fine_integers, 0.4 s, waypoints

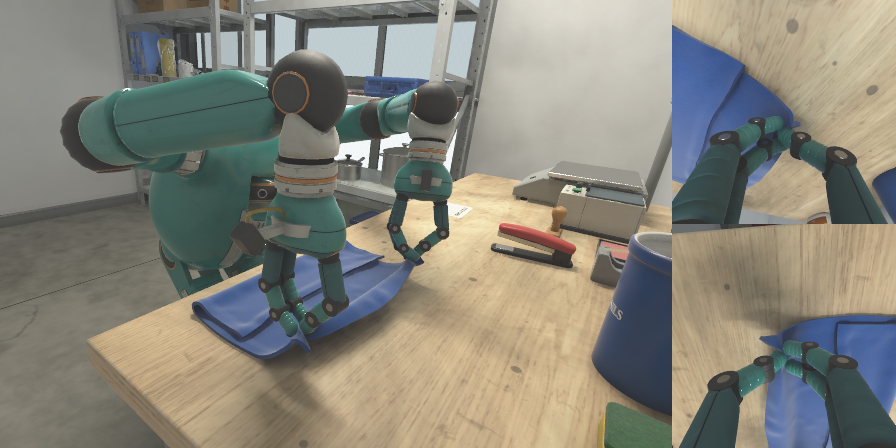R 611 -411 952, 3 0 -100, -100 0 -3, 0, tips 0 -6 142, 12 7 145, -12 8 145. L 620 -149 952, 11 -21 -97, 88 47 0, 0, tips 0 2 141, 12 -9 146, -12 0 143. Camera 830 -675 1191, -54 77 -34, 80 59 7
61083,-41073,95185,-22086,22038,-411,0,0,-591,14217,1152,727,14467,-1151,793,14517,62001,-14864,95170,15103,25121,-1888,0,0,224,14127,1152,-890,14575,-1151,-10,14267

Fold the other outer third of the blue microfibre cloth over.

60229,-41054,96050,-21579,21537,-1371,39,0,1340,13041,1152,-899,13626,-1151,-1088,13596,61179,-14899,96041,14849,24429,-1198,0,0,-1575,12997,1152,1149,13519,-1152,1249,13561
